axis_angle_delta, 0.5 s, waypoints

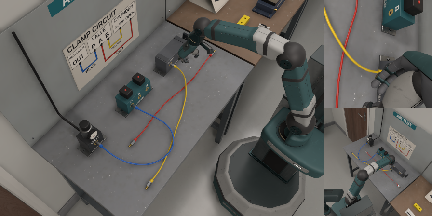R 141 -546 126, -48 1 -88, 73 -55 -41, 27, tips 15 26 124, 21 68 125, 4 68 126. Base. Camera 922 55 1238, -37 -38 -85, -71 71 -1

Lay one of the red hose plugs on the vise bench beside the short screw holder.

position: -0.1 0.0 0.1; rotation: 0.69 -0.58 0.43 0.2; gripper: 2.8; thumb: 0.0 0.0 0.0; index: 0.0 0.0 0.0; middle: 0.0 0.1 0.0
base: -11.8 0.9 -9.3
